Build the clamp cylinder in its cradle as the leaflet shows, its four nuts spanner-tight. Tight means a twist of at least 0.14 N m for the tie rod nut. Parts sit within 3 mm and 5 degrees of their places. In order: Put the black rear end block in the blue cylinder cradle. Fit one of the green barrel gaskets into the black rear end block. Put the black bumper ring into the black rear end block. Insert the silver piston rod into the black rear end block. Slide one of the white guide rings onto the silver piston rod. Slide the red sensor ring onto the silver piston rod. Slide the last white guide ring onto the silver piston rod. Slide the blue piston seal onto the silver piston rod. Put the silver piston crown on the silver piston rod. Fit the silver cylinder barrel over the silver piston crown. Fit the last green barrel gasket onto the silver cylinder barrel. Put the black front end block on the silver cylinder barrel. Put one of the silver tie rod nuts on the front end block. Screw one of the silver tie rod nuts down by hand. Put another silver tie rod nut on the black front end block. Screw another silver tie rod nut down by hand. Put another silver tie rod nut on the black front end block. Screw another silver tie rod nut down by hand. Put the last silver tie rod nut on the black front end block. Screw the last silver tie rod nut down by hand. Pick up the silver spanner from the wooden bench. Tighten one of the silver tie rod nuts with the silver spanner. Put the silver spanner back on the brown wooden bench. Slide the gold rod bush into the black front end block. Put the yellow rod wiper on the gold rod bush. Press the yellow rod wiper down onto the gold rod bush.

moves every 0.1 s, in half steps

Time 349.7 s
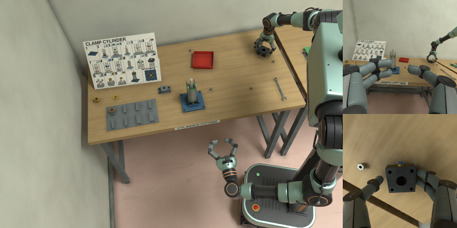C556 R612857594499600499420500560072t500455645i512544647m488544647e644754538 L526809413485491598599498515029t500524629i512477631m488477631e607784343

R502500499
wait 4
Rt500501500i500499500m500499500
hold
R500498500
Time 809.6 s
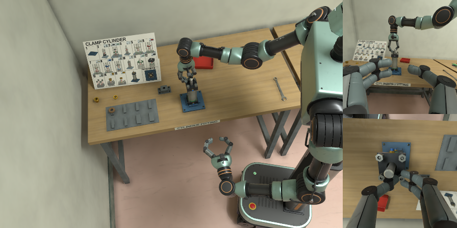C556 R491817512500600499402500479002t500490645i512510646m488508646e567761494 L521809415485491598599498515029t500524629i512477631m488477631e602784346

R502498499500526500500t500502499i500499499m500499499
Rt500499500i500501500m500501500
Rt500498500i500503500m500503500
R503498501t500497500i500504500m500504500
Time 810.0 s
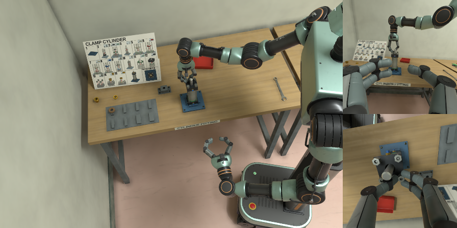C556 R490817512500600499400500491005t500488645i512511646m488509646e567760494 L521809415485491598599498515029t500524629i512477631m488477631e602784346

Rt500497500i500504500m500504500
Ri500504500
Rm500502500
R503498501500496500500t500499500i500501500m500502500
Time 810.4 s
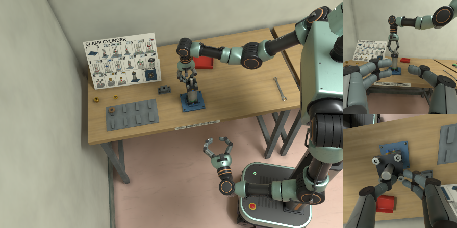C556 R490817512500600499400500491012t500485645i512515646m488513646e567760494 L521809415485491598599498515029t500524629i512477631m488477631e602784346

R504498501500484500500t500499500i500499500
R504496499501466502500i500499500
R504496499500436500500t500499500
R503496501500410500500
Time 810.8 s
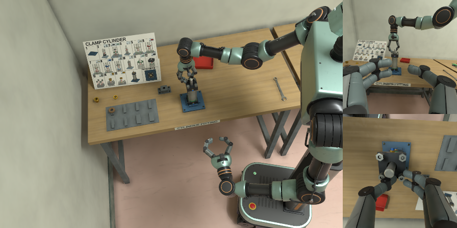C556 R491817512500600499404500473013t500485645i512515646m488514646e567761494 L521809415485491598599498515029t500524629i512477631m488477631e602784346

R501496502500398500500
R501498502500398500500
R500498500500422500500
R502500499500448500500
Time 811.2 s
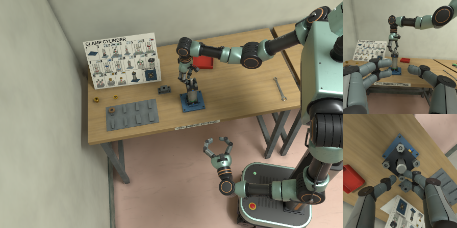C556 R491817513501600499448500415014t500484645i512515646m488514646e567760494 L521809415485491598599498515029t500524629i512477631m488477631e602784346

R502500499501472502500
hold
hold
Rt500504500i500496500m500497500
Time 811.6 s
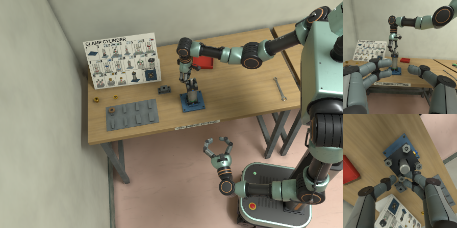C556 R491817514500600500459500409014t500484645i512515646m488514646e567760494 L521809415485491598599498515029t500524629i512477631m488477631e602784346

Rt500505500m500496500
Ri500496500m500496500
Rt500505500i500495500m500496500
Rt500505500i500495500m500496500
Rt500500499i500495500m500495500
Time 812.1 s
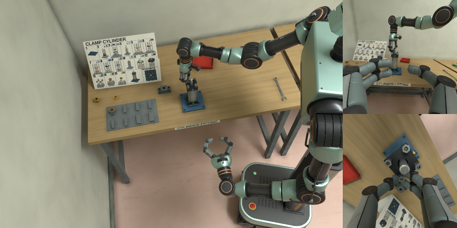C556 R491817514500600500459500409004t500490646i512511647m488510647e567760494 L521809415485491598599498515029t500524629i512477631m488477631e602784346

R503498501500504500500t500499500i500494500m500501500
R503498501500516500500t500504499i500497499m500498499
R503498501500534500500t500508497i500496497m500496498
R504498501500564500500t500511495i500494496m500493497
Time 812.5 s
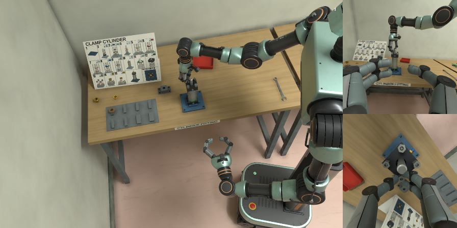C556 R491817513501600500443500418003t500490646i512510647m488510647e567760494 L521809415485491598599498515029t500524629i512477631m488477631e602784346

R504498499500590500500t500508497i500495497m500495498
R502498499500602500500m500495498
R502496499500602500500i500494498
R502496499500578500500t500508497m500494498
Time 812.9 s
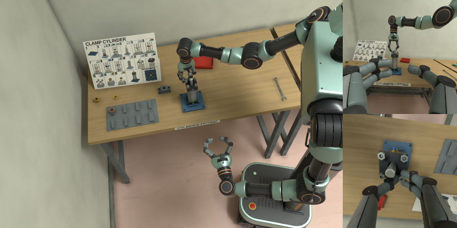C556 R491817512501600499403500474002t500490646i512510647m488509646e567760494 L521809415485491598599498515029t500524629i512477631m488477631e602784346

R501498497500552500500t500506497i500495498m500496498
R500498500500526500500t500502499i500498499m500499499
Rt500499500i500501500m500501500
Rt500498500i500503500m500503500
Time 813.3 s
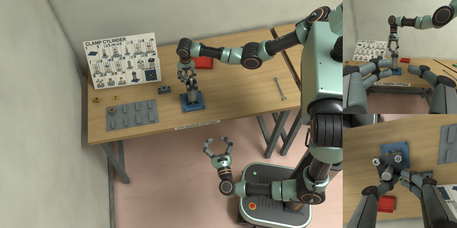C556 R490817512501600499400501491004t500489646i512510647m488510646e567760494 L521809415485491598599498515029t500524629i512477631m488477631e602784346

Rt500497500i500504500m500504500
Rt500496500i500505500m500505500
Rt500496499i500505500
R504498499
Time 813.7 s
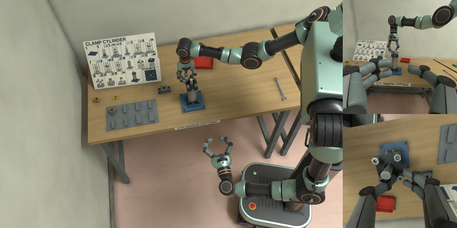C556 R490817512500600499400500490014t500484646i512515647m488514646e567760494 L521809415485491598599498515029t500524629i512477631m488477631e602784346

R504498499500498500500i500501500
R504498499500484500500
R504498499500466500500i500499500
R504496499500436500500
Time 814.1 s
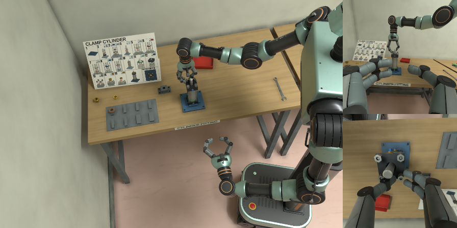C556 R491817512501600499404500473015t500483645i512515647m488515646e567760494 L521809415485491598599498515029t500524629i512477631m488477631e602784346

R503498501500410500500
R501498502500398500500
R501498504500400500500
R503498501500420500500
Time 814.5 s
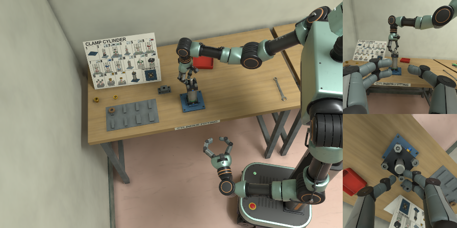C556 R491817513501600500444501417015t500483645i512515647m488515646e567760494 L521809415485491598599498515029t500524629i512477631m488477631e602784346

R503498501498450501500
R503498501498474501500
hold
hold
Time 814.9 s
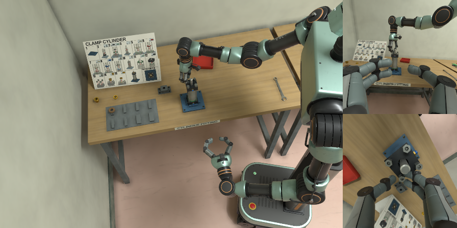C556 R491817514501600499459500409015t500483645i512515647m488515646e567760495 L521809415485491598599498515029t500524629i512477631m488477631e602784346

Rt500503500i500496500m500496500
Rt500504500i500495500
Ri500495500m500496500
Rt500504500i500494499m500495500
Rt500504500i500494499m500495500
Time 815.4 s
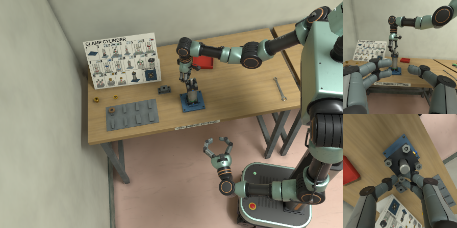C556 R491817514501600499458500409007t500487645i512511647m488511647e567760494 L521809415485491598599498515029t500524629i512477631m488477631e602784346

Rt500504500i500494499m500501500
Rt500499501i500494500m500501500
R503498501t500502499i500497499m500497499
Rt500505498i500496498m500493498
Rt500508496i500494496m500491497
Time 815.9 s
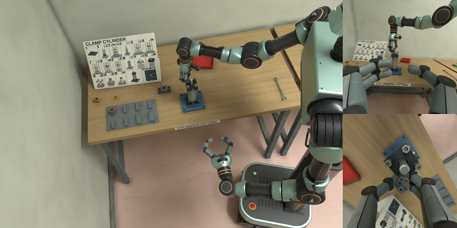C556 R491817514501600499458500409004t500489645i512509647m488510647e567760494 L521809415485491598599498515029t500524629i512477631m488477631e602784346

R503498501501502502500t500507497m500493498
R503498501501514502500t500505498i500495498m500494498
R503496501500534500500
R502498499500564500500t500505498
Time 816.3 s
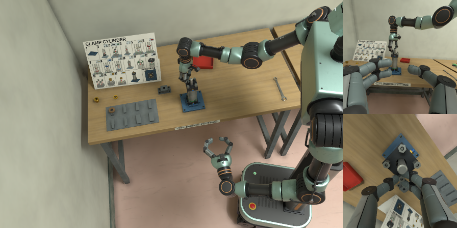C556 R491817513501600499448500414002t500490645i512509647m488509647e567760494 L521809415485491598599498515029t500524629i512477631m488477631e602784346

R504498499500590500500t500506497i500494497
R504498499500604500500t500508497i500493497m500493497
R504496499500600500500
R504496499500580500500
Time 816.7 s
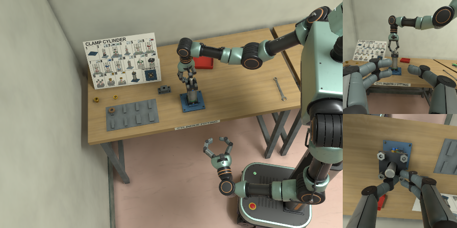C556 R491817512500600499406500467002t500490645i512508646m488509647e567761494 L521809415485491598599498515029t500524629i512477631m488477631e602784346

R502496499500552500500t500506497i500495498m500495498
R503496501500526500500t500502499i500498499m500498499
Rt500499500i500501500m500501500
Rt500498500i500502500m500502500
Rt500497500i500504500m500503500
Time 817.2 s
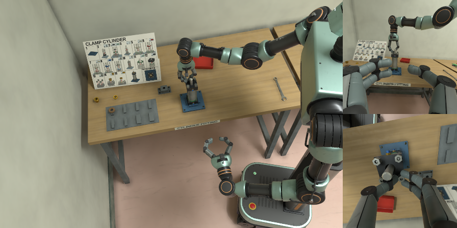C556 R491817512500600499400500490005t500488645i512510647m488510647e567761494 L521809415485491598599498515029t500524629i512477631m488477631e602784346

Rt500496500i500504500m500504500
Rt500497500i500504500m500504500
Ri500503500
Rm500501500
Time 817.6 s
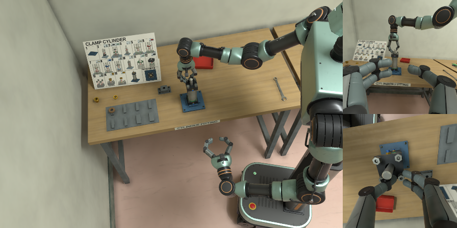C556 R490817512500600499400500490013t500485645i512514647m488514647e567761494 L521809415485491598599498515029t500524629i512477631m488477631e602784346

hold
R502498499500498500500
R502498499500486500500
R502498499500466500500i500499500
R504500499500436500500
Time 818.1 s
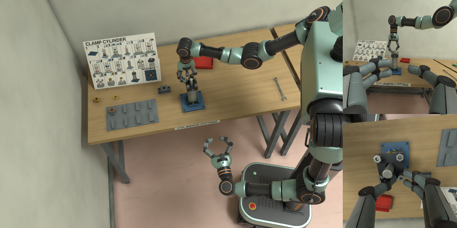C556 R490817512500600499402500479013t500485645i512515647m488514647e567760494 L521809415485491598599498515029t500524629i512477631m488477631e602784346

R504498501500410500500i500500499m500501500
R503498501500396500500i500501500
R501498502500400500500i500501500
R500498500500422500500
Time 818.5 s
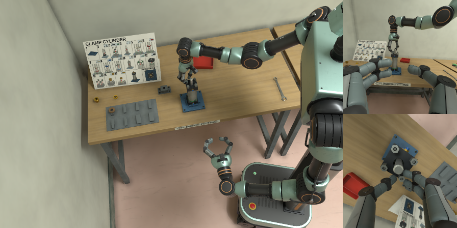C556 R491817513501600500438500422013t500485645i512515646m488515647e567760494 L521809415485491598599498515029t500524629i512477631m488477631e602784346

R500498500500448500500t500499500
R502498499500474500500
hold
hold
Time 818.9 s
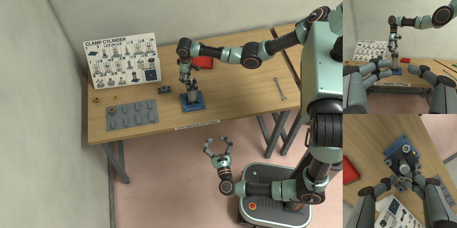C556 R491817514501600500459500409014t500484645i512515646m488515647e567760494 L521809415485491598599498515029t500524629i512477631m488477631e602784346

Rt500504500i500496500m500495500
Rt500505500i500495500
Rt500505500m500495500
Rt500505500i500495500m500494500
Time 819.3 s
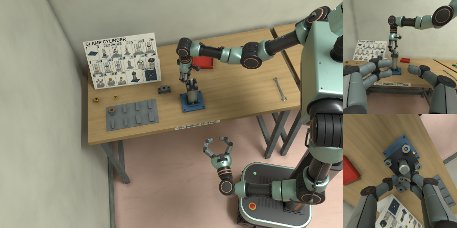C556 R491817513501600500459500409007t500488645i512512647m488511647e567760494 L521809415485491598599498515029t500524629i512477631m488477631e602784346

Rt500505500i500495500m500494500
Rt500499500i500494500m500499500
R503498501500502500500t500502499i500496499m500497499
R503498501500516500500t500505498i500497498m500495498
R503498501500534500500t500509496i500495497m500492497
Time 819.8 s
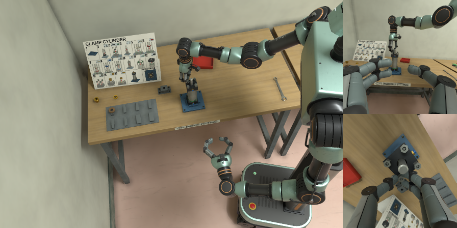C556 R491817513501600500451500413003t500489646i512509647m488509648e567760494 L521809415485491598599498515029t500524629i512477631m488477631e602784346

R504498501501564502500t500508497i500496498m500493497
R504498499501590502500i500495498
R504498499500602500500
R502498499500602500500
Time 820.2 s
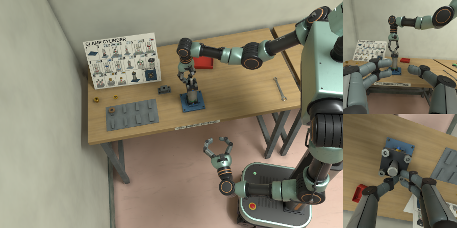C556 R491817512500600499409500459002t500490646i512509647m488508647e567761494 L521809415485491598599498515029t500524629i512477631m488477631e602784346

R502496499500578500500t500508497i500494498m500493497
R503496501500552500500t500506497i500496498m500495498
R503498501500524500500t500502499i500499499m500498499
Rt500499500i500501500m500501500
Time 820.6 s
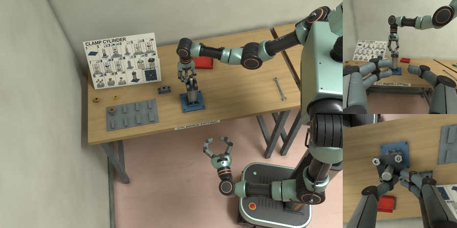C556 R490817512500600499400500490003t500489646i512509647m488509647e567760494 L521809415485491598599498515029t500524629i512477631m488477631e602784346

Rt500498500i500502500m500503500
Rt500497500i500504500m500504500
Rt500496500i500505500m500505500
Rt500496500i500506500m500505500
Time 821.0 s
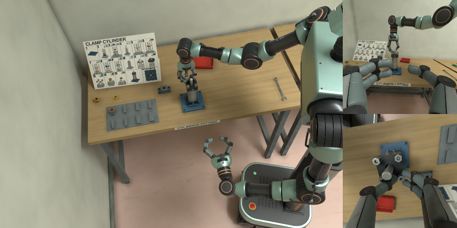C556 R490817512500600499401500490011t500485646i512513647m488513647e567760494 L521809415485491598599498515029t500524629i512477631m488477631e602784346

hold
Rt500499500
Ri500500499
R504496499500498500500i500499500
R502496499500486500500
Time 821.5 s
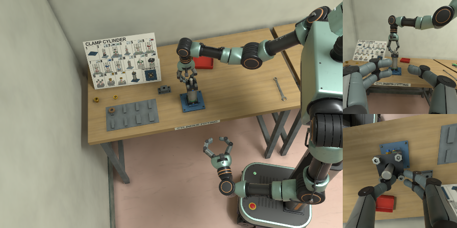C556 R490817512500600499401500490015t500484646i512516646m488516647e567761494 L521809415485491598599498515029t500524629i512477631m488477631e602784346

R503498501500466500500m500499499
R501498502500436500500
R501498502500410500500
R501498502498398501500
